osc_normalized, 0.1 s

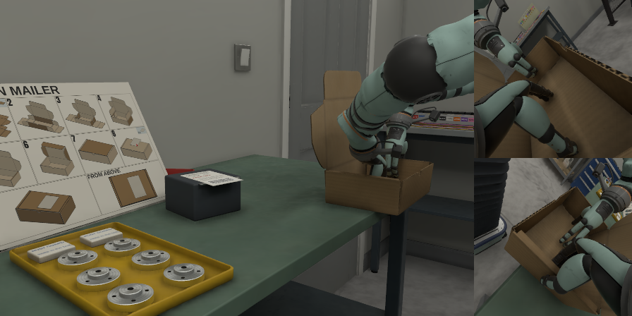R 499 -106 40, 2 -23 -97, -6 97 -23, 10, tips 12 25 104, 15 47 102, 4 49 102. L 487 38 13, 1 -3 -100, -15 99 -3, 81, tips 11 9 102, 18 -88 105, 3 -89 105. Base. Camera 68 985 276, 65 -74 -18, -75 -66 0

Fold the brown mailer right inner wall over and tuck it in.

[0.000, 0.000, 0.000, 0.000, 0.000, 0.000, 0.99, 0.000, 0.000, 0.000, 0.000, 0.000, 0.000, 0.000, 0.000, 0.000, -0.003, 0.001, -0.003, 0.000, 0.000, 0.000, -0.73, 0.009, -0.001, 0.000, 0.000, 0.000, 0.000, 0.000, 0.000, 0.000, 0.000, 0.000, 0.000]
